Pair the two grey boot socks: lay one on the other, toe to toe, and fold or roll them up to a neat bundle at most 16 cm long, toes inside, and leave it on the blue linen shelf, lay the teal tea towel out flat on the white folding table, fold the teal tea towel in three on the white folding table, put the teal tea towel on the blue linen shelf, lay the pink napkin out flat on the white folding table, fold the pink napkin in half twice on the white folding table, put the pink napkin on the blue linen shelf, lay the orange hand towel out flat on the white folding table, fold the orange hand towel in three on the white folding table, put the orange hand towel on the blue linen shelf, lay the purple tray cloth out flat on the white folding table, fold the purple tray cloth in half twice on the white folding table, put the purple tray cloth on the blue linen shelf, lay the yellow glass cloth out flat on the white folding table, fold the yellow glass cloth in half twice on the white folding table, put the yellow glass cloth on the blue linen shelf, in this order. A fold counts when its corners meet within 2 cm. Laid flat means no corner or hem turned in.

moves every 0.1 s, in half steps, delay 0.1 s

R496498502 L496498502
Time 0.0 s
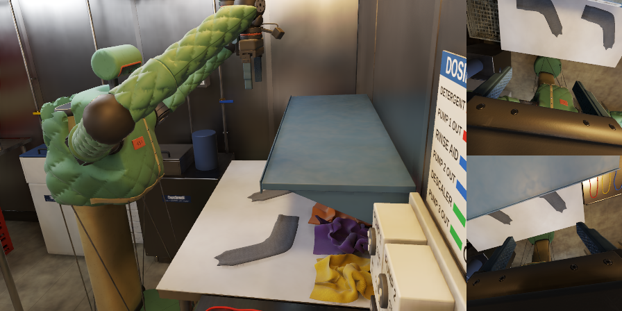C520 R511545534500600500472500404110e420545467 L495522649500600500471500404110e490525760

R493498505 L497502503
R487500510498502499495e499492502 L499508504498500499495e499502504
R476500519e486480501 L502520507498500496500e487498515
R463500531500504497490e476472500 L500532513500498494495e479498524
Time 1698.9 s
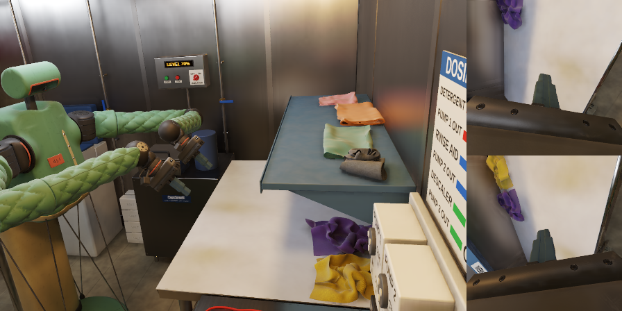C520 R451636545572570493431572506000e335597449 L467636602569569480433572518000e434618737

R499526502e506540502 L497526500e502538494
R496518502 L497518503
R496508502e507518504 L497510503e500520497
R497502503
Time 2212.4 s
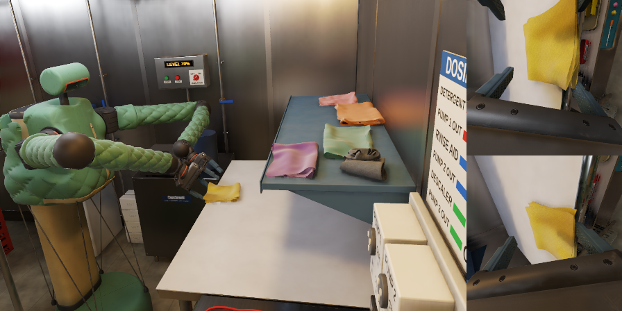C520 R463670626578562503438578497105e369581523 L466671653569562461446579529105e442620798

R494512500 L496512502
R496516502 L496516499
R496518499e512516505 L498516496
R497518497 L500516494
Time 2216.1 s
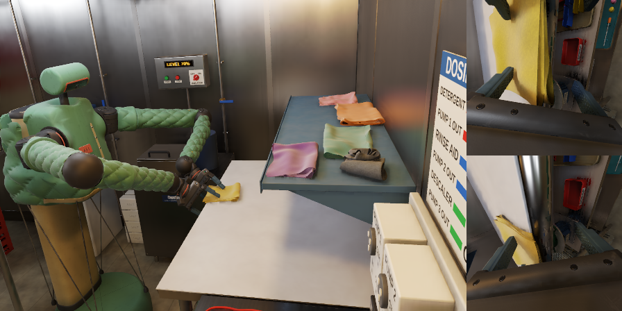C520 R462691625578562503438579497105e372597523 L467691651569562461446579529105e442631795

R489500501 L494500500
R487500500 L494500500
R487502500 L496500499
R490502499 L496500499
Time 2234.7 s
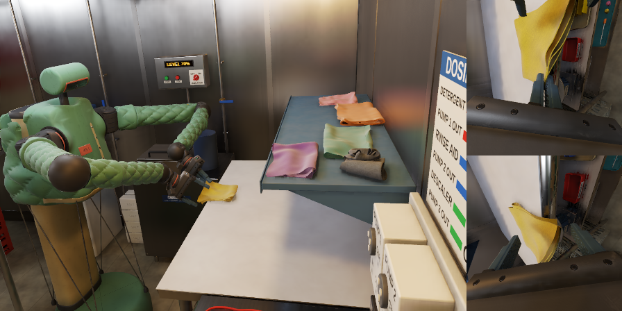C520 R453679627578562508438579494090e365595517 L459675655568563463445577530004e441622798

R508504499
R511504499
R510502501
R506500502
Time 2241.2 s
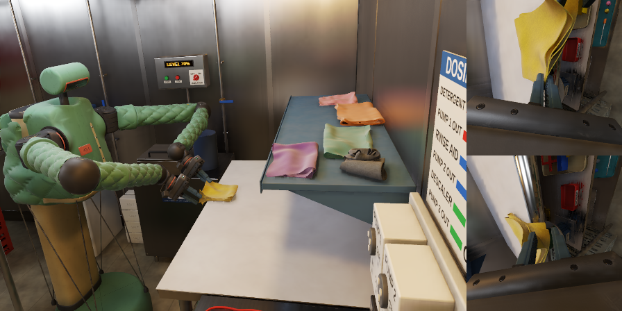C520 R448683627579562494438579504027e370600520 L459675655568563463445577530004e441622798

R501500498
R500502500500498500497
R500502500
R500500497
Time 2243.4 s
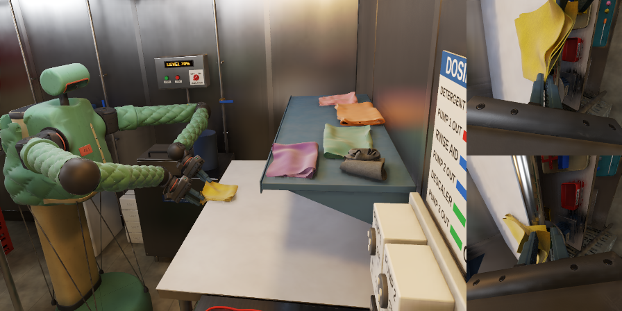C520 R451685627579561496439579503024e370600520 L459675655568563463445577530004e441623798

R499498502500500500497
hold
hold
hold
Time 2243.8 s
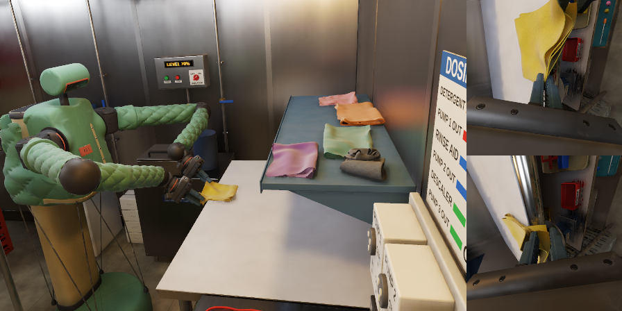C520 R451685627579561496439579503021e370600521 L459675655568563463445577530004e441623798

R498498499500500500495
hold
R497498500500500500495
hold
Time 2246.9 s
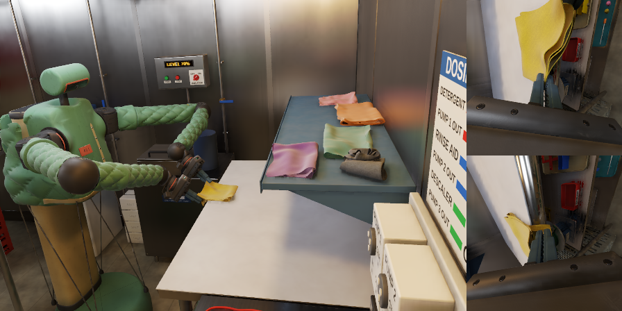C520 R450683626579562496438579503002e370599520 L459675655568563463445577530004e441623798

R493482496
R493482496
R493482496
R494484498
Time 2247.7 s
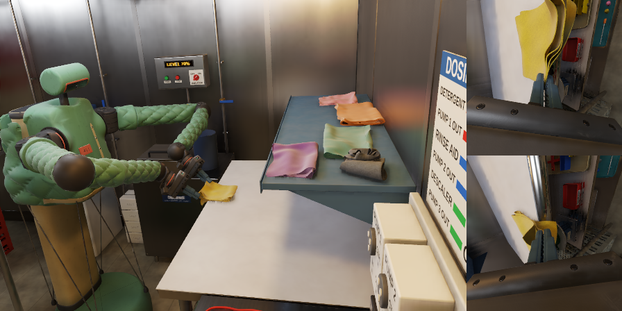C520 R448678626579562496438579503002e367596519 L459675655568563463445577530004e441623798

hold
R498494499
hold
hold
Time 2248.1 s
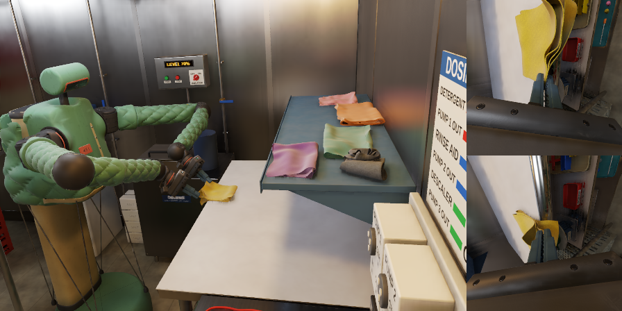C520 R448677626579562496438579503002e367595518 L459675655568563463445577530004e441622798

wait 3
R496500502 L497500500
R494502500 L499504502
R494504500 L499508502
R494506500 L497510500
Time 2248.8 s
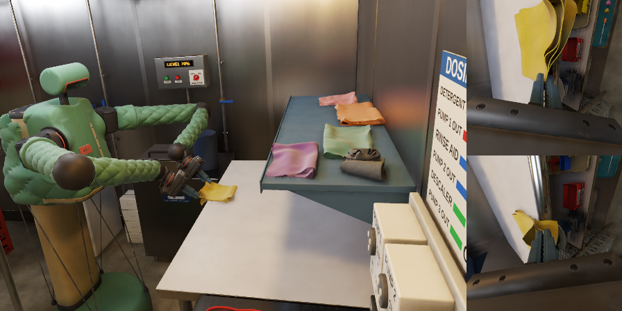C520 R448678626579562496438579503002e367596518 L459676655568563463445577530004e441623798

R496506502 L494512500
R496506502 L493514499
R496504502 L493510499
R496502502 L494506500
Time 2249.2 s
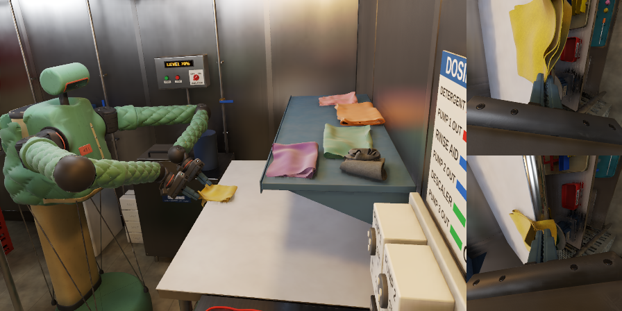C520 R447680626579562496438579503002e368597519 L459679655568563463445577530004e441625798

hold
hold
L498496499
L498496499500500500514
L501494498500500500507
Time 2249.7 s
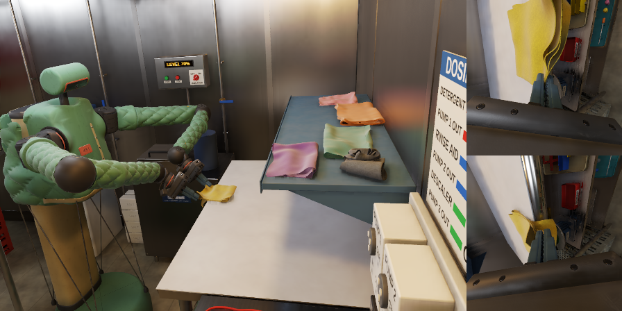C520 R447680626579562496438579503002e368598519 L458680655568563463445577530004e441626798

L501494498500500500511
L501494498
L500494497
L498494499
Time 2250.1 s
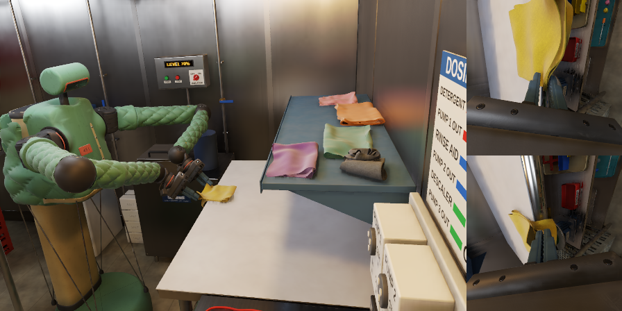C520 R447680626579562496438579503002e368598519 L459680655568563463444577530015e441625798

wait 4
R498498499
hold
R498496496
R497496495
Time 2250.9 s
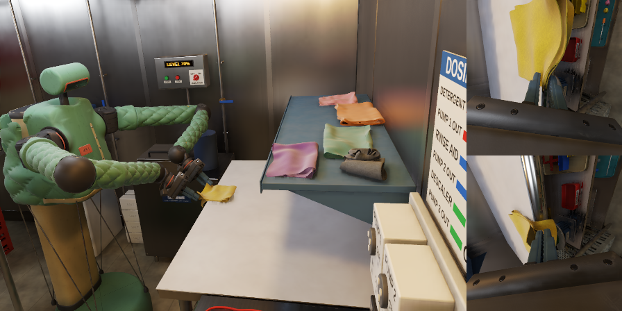C520 R447680626579562496438579503002e368598519 L459679655568563463444577530015e441625798

R497496495
R497498495
R498498493
R498496493
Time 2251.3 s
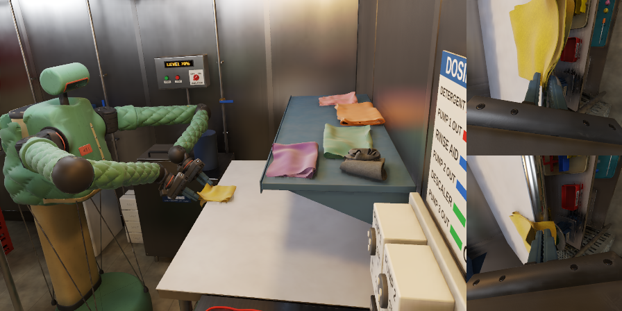C520 R447680625579562496438579503002e367598518 L459679655568563463444577530015e441625798

R498496493
R497496495
hold
hold
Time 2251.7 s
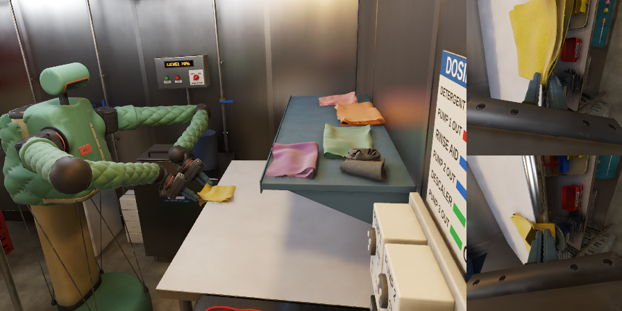C520 R447680623579562496438579503002e365598517 L459679655568563463444577530015e441625798

R498498499
Re500498500
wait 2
L497498500500500500495
L496500502500500500493
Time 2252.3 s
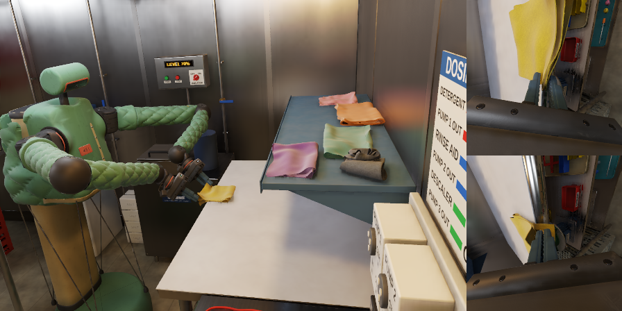C520 R447680623579562496438579503002e365597517 L459679655568563463444577530015e441625798

L495502503
L495500503500500500497
hold
L497498500500500500504
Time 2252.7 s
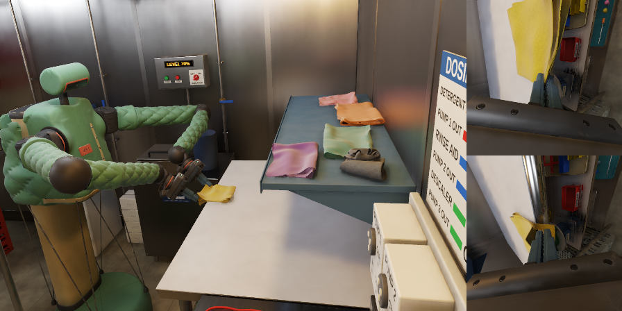C520 R447680623579562496438579503002e365597517 L459680655568563463444577530004e441626798

L498498499
hold
L498496499500500500497
hold
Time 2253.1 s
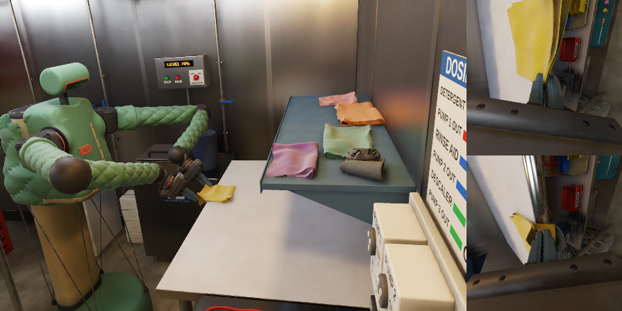C520 R447680623579562496438579503002e365597517 L459680655568564463444577530007e441626798

R497496497 L497498500
L497498500500500500509
R497498497
R497498495
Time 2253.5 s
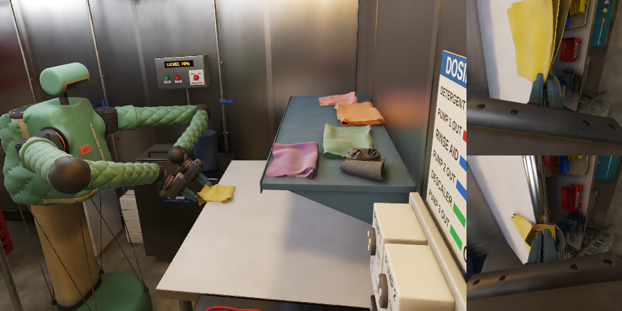C520 R447680623579562496438579503002e365597516 L459680655568564463444577530006e441626798

hold
R498498496
R497498497
hold
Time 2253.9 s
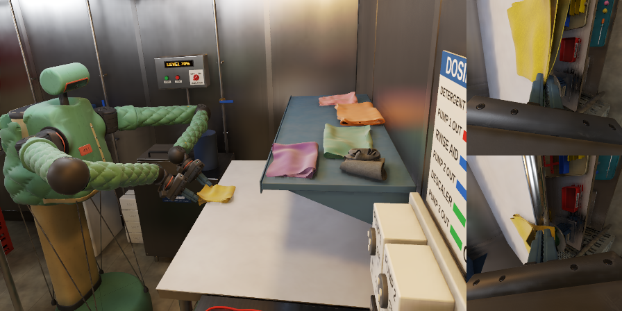C520 R447680622579562496438579503002e364597516 L459680655567564463444577530006e441626798

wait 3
L497496500500500497497
hold
L499498502500500500500
L499498502
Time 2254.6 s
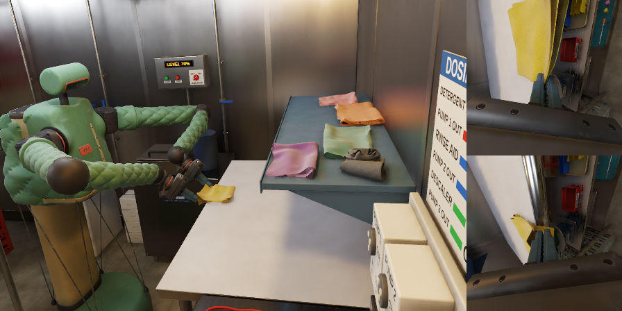C520 R447680622579562496438579503002e364597516 L458680655568563462445578530004e441626798

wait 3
R497496500
R499496502
R500496503
R499498502500500500514
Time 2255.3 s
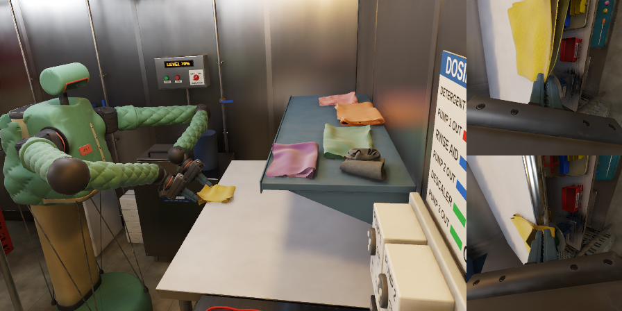C520 R447680622579562496438579503002e364597516 L459680655568563462445578530004e441626798

R496500502500500500506
R494502500500500500513
R493504502e506504505
R492506501501500498513
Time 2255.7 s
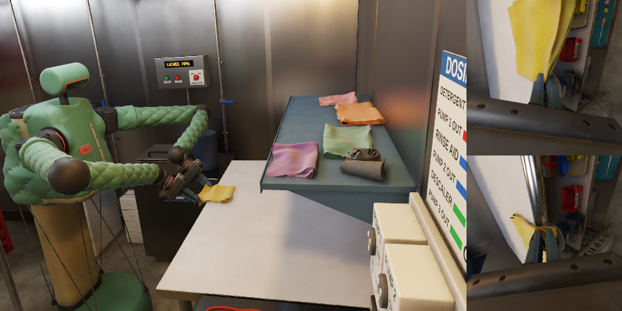C520 R447680622578562496438579503015e364598516 L459680655568563462445578530004e441626798

R492504501
R490500499
R489498501
R487496500
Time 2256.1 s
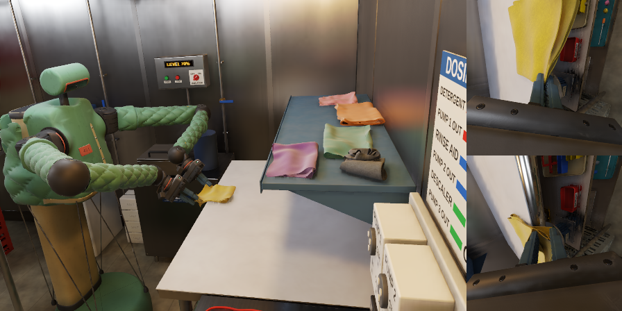C520 R445681622579561496439579503020e364599516 L459680655568563462445578530004e441626798

R487496500
R484496500
R484496500
R486496498 L498496499
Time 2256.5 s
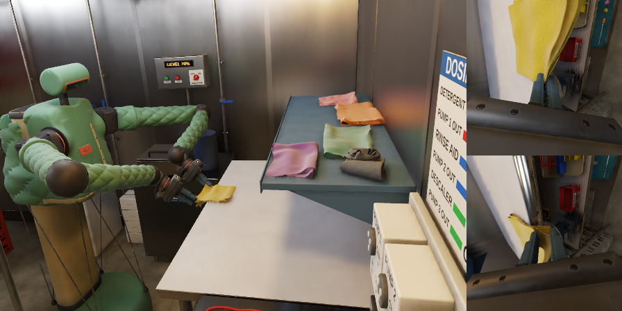C520 R442681623579561496439579503020e363599515 L459680655568563462445578530004e441626798

R483496499 L498490499
R482498500e500496500 L498484499
R480498502 L500480500
R483496501 L500480500
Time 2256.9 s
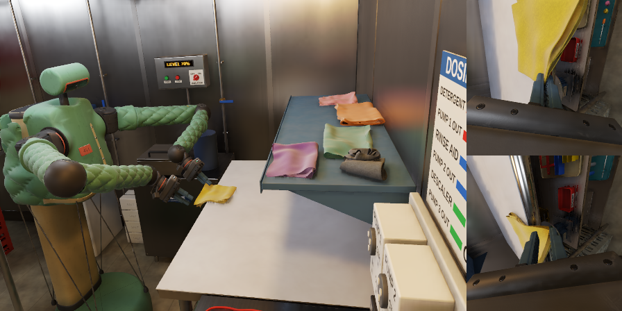C520 R439681622579561496439579503020e362599514 L459678655568563462445578530004e441625798

R487498500 L498482499
R493496499500498500510 L498488499
R497494500
R500488503498496499531 L497496500
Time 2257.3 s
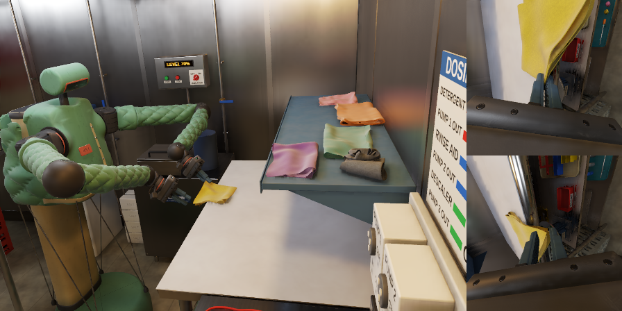C520 R437681622579561497439579503022e361599513 L459675655568563462445577530004e441624798

R502484507498492499500
R502484510500490500523
R503482508500490500500
R505484510500490500512
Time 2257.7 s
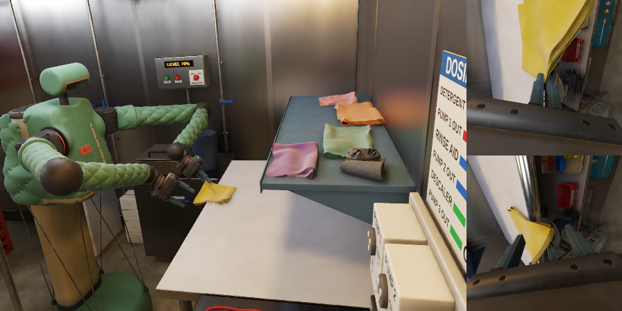C520 R438678624579561501439579499074e360597513 L459675655568563462445578530004e441624798

R505488510500492500500
R508492509500494500500
R511498509500496500500
R516504509500498500504
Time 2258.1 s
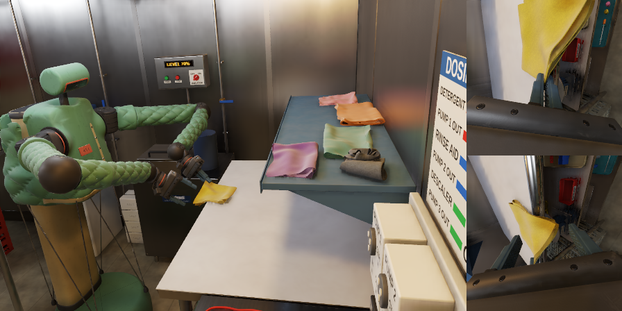C520 R440676626579561505439579496085e359595513 L459675655568563462445578530004e441624798

R522506505500498500500
R525508505e518502513
R526510506500498500500
R526512506
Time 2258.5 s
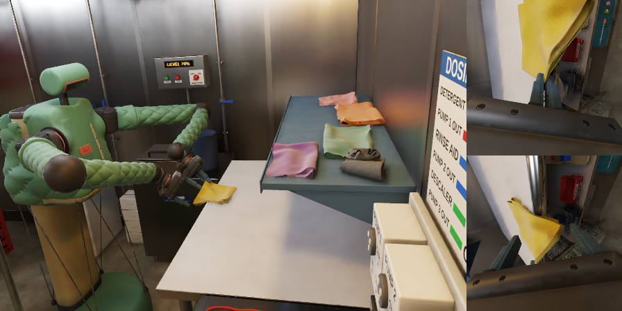C520 R445678627579561506439579495089e362595515 L459675655568563462445577530004e441624798

R523510504500498500500
R519508503500498500504
R512504502
R507502501
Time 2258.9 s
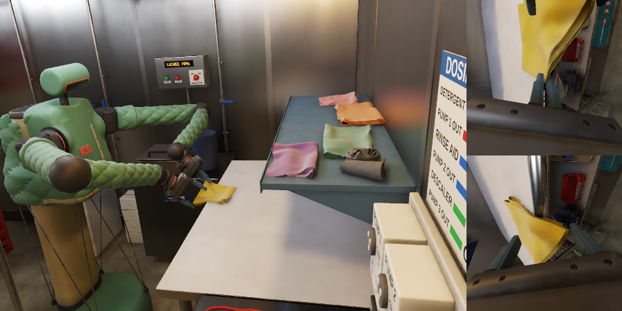C520 R450681628578562507439579494089e365596517 L459675655568563462445578530004e441624798

R502500501501500498497
R497498500
hold
hold
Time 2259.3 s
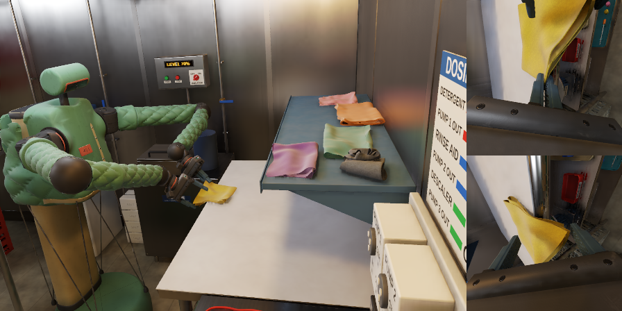C520 R451681628579561507439579494090e365597517 L459675655568563462445578530004e441624798

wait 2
R498502499499498502504
R497504497499496502508
R495506496500496500500e498502499
R494506495500494500508
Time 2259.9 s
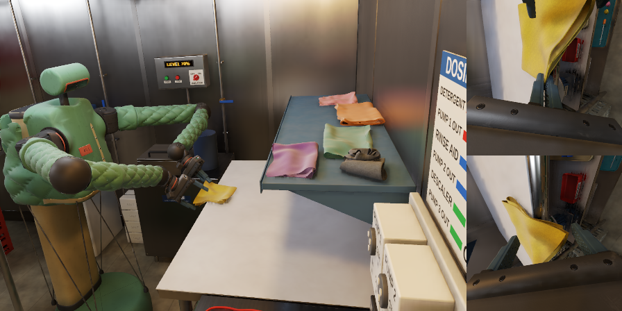C520 R451683628578562508439579493098e365597517 L459675655568563462445578530004e441624798

R495504493500490500500e485512487
R498502490500486500500e474522478
R500500487500482500500e467528474
R503500487500476500503e459532471
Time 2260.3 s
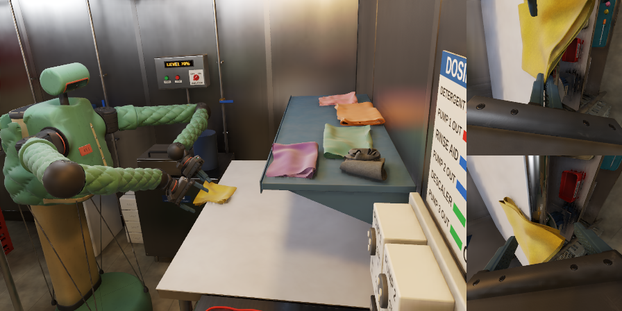C520 R451684626577562515439578487102e361599514 L459675655568563462445578530004e441624798

R503500490501474498500e462530473 Le502498494
R504498493501476498500e465528476
R504498498500476500500e476524485
R505502504500476500500e485520490
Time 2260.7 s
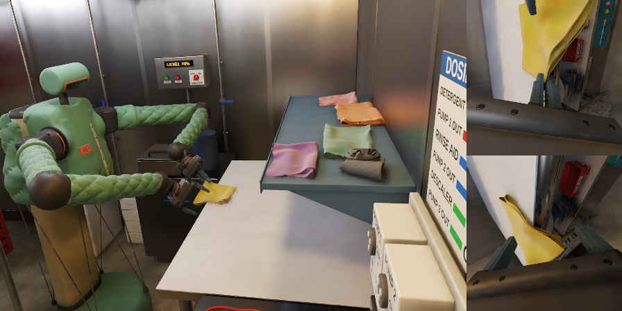C520 R452684624573562529443579477105e352605507 L459675655568563463445577530004e441623798

R508498506500476500500e491512495
R508498509500474500500e500504500 Le501498496
R507502511502476501500
R508494509501480498500
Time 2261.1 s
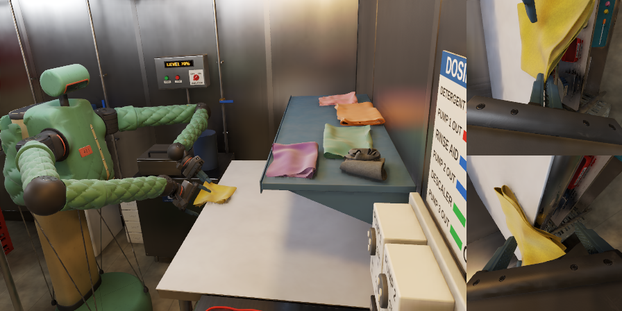C520 R454685625566562542448578466105e349608505 L459675655568563462445578530004e441624798

R505502512500484500500
R508496512500490500500
R507496511500494500500
R505498510
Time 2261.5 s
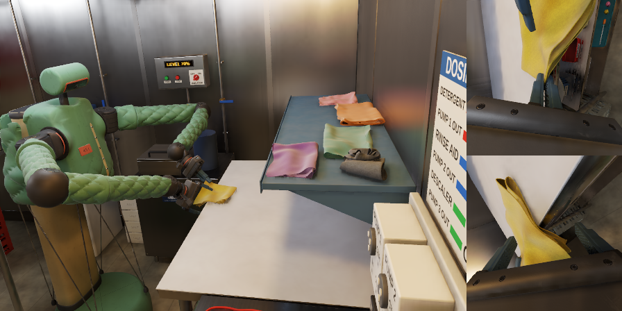C520 R456685628562562549452579462105e351602507 L459675655568563462445577530004e441623798

R506496508
R508496506
R508498506
R506498508
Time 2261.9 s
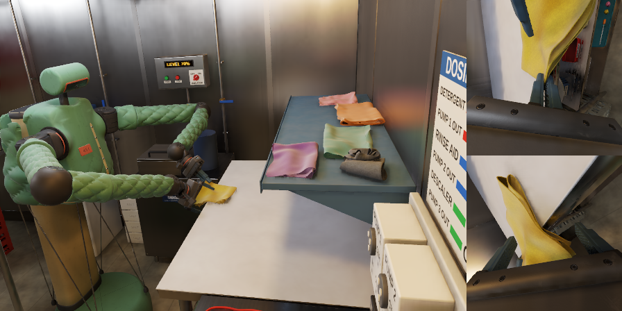C520 R458685629562562549452579461105e354601508 L459675655568563462445578530004e441623798

R503498508
R502498504
hold
hold
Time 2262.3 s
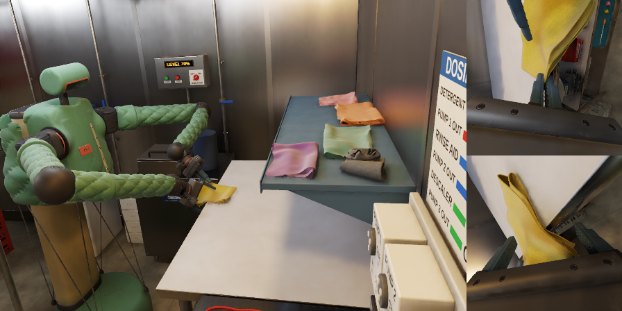C520 R459685630561562549452579461105e355602509 L459675655568563462445578530004e441623798

hold
R497494500
R497492500
R497490500500502500500
R496488502
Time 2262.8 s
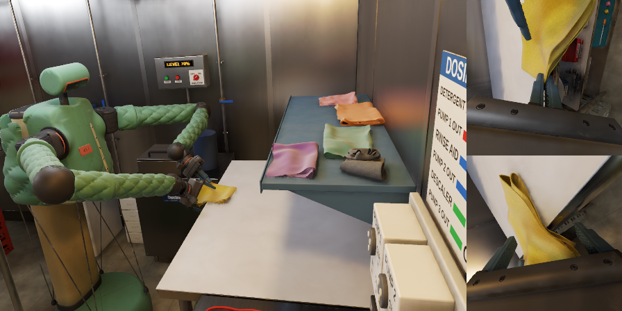C520 R459684630562562549452579461105e355601509 L459675655568563462445578530004e441623798

R495486503
R495486503
R494488500
R496486499
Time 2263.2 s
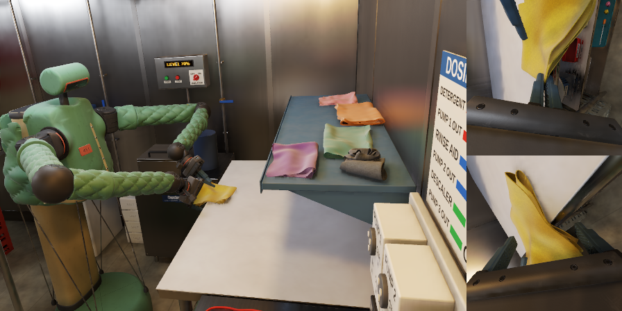C520 R458682630562562549452579462105e355600509 L459675655568563462445578530004e441623798

R494486498
R493486499
R493486499
R493486499
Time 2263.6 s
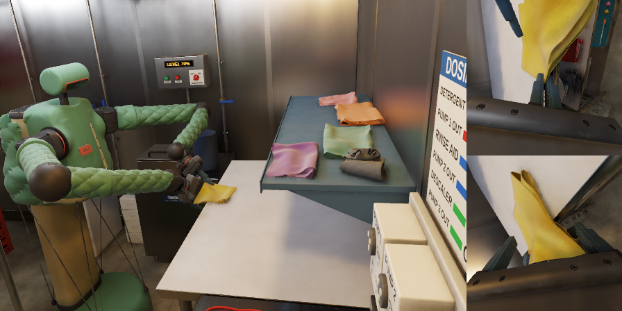C520 R457679630562562549452579462105e353598509 L459675655568563462445578530004e441623798

R493486499
R493486499e506482505
R493488499
R494488498
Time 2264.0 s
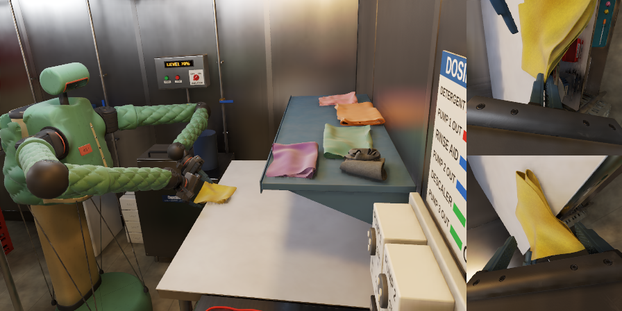C520 R456677629562562549452579462105e352596508 L459675655568563462445578530004e441623798

R496490499
R497490500
R497492500
R496492499
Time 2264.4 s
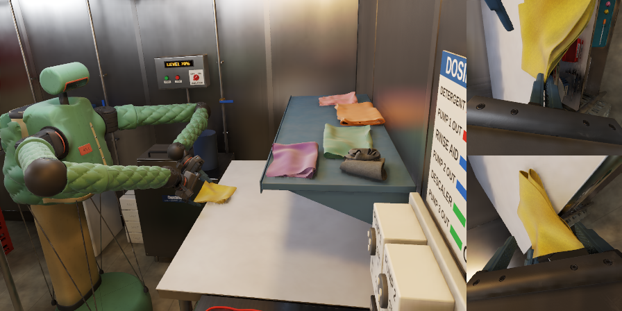C520 R456675629562562549452579462105e352594508 L459675655568563462445578530004e441623798

hold
hold
hold
R502502501
R502506501
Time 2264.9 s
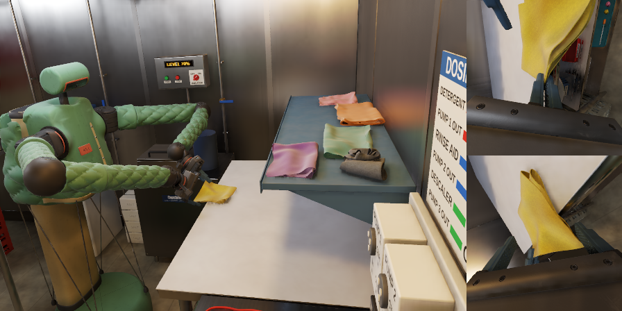C520 R455675629562562549452579462105e351593508 L459675655568563462445578530004e441623798

R502512501
R503516500
R504518501
R504518501
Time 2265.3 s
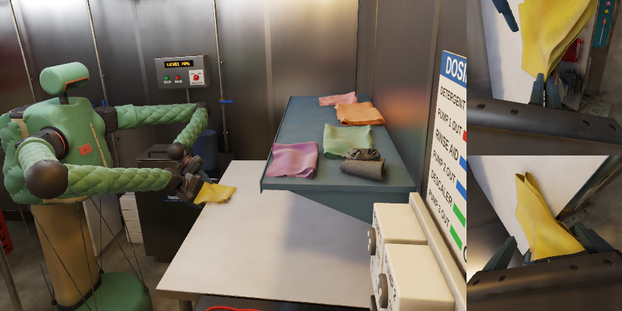C520 R457678628562562549452579462105e352596508 L459675655568563462445578530004e441623798

R504516501
R503514503
R502514504
R502514504
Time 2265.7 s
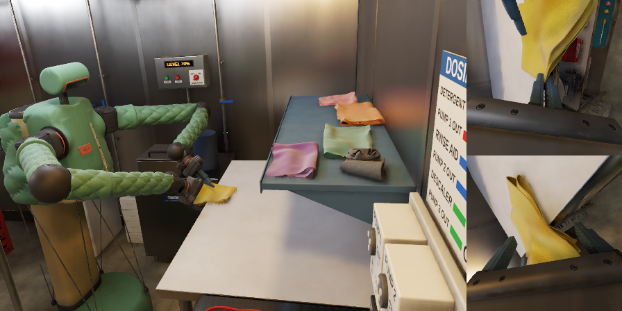C520 R458682629562562549452579462105e353600508 L459675655568563462445578530004e441623798

R503512505
R503510505e518500510
R503506505
R502502507
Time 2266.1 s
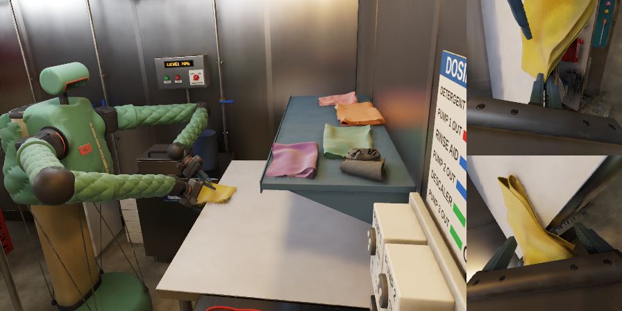C520 R459685630562562549452579462105e355602509 L459675655568563463445577530004e441623798

R501502508
R501500508
R500500506
R499500504
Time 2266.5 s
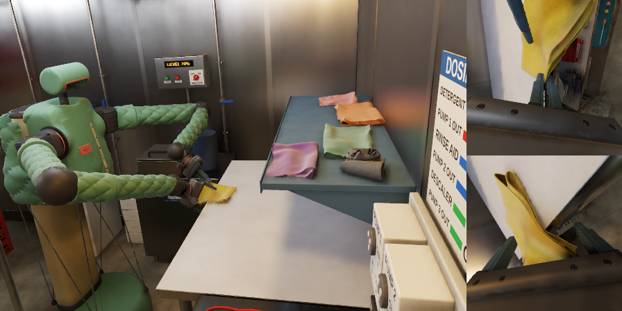C520 R460686631562562549452579462105e357603510 L459675655568563462445578530004e441623798

hold
hold
hold
R497494503
R497490503
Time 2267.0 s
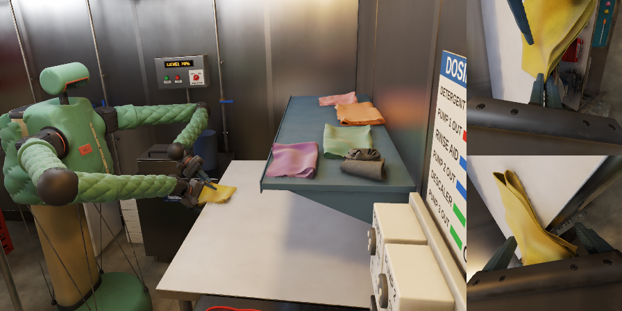C520 R460686631562562549452579462105e357603510 L459675655568563462445578530004e441623798

R495486503
R493484502
R493484502500498500500
R493484502
